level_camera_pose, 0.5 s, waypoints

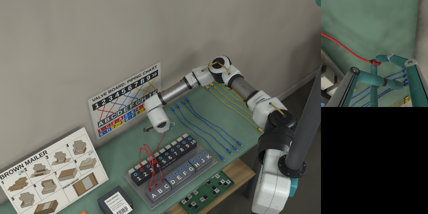R -3 1529 1219, 10 88 46, 16 -47 87, 37, tips 0 53 155, 11 3 200, -10 4 200. Base. Camera 1565, -1 74 67, 100 2 0
R499882555510588546516453587037t500500500i500500500m500500500 B500500500

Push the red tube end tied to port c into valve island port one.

R513876551508599507497493600023i491498497m510497497
